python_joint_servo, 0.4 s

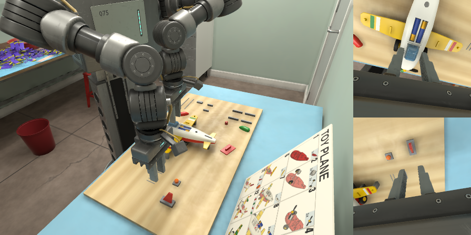R joints 104 13 -128 71 -61 24 -53, 630 -200 921, 0 0 -100, 39 -92 0, 24. L joints 101 -1 -109 101 -69 7 39, 445 1 913, 0 1 -100, 44 -90 -1, 32. Torso joints 729. Camera 986 -390 1364, -67 49 -56, 62 79 -4
right.servo_j([1.823, 0.228, -2.231, 1.245, -1.065, 0.418, -0.925])
right.gripper.move(0.024)
left.servo_j([1.762, -0.023, -1.902, 1.771, -1.212, 0.122, 0.673])
left.gripper.move(0.032)
torso.move(0.729)

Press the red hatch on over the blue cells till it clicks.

right.servo_j([1.822, 0.231, -2.230, 1.247, -1.064, 0.416, -0.924])
left.servo_j([1.757, 0.058, -1.956, 1.556, -1.206, 0.194, 0.891])
left.gripper.move(0.016)
